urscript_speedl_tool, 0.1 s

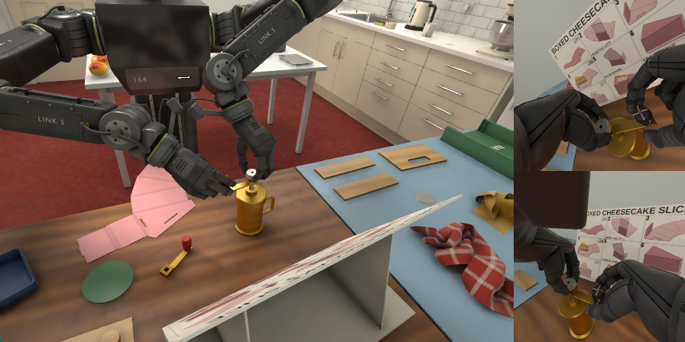R -42 359 446, 55 71 44, 63 0 -78, 23, tips 13 22 105, 20 57 105, 5 57 105, -8 34 56, -18 33 51. L 14 357 474, -2 100 1, -81 -2 59, 18, tips 11 -23 104, 21 -52 106, 6 -54 105, -8 -34 48, -18 -34 44. Base. Camera 1316, 4 59 80, 100 -7 0

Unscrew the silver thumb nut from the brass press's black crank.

speedl(in_tool([-0.005, -0.003, -0.005, 0.00, 0.00, 0.00]), a=5) # right
rq_move(184) # right
set_thumb([0.000, 0.000, 0.000]) # right
set_index([0.000, 0.000, 0.000]) # right
set_middle([0.000, 0.000, 0.000]) # right
set_ring([0.000, 0.000, 0.000]) # right
set_little([0.000, 0.000, 0.000]) # right
speedl(in_tool([0.003, 0.007, -0.005, -0.02, 0.02, -0.85]), a=5) # left
rq_move(247) # left
set_thumb([0.000, 0.000, 0.000]) # left
set_index([0.000, 0.000, 0.000]) # left
set_middle([0.000, 0.000, 0.000]) # left
set_ring([0.000, 0.000, 0.000]) # left
set_little([0.000, 0.000, 0.000]) # left
set_base([0.000, 0.000, 0.00])
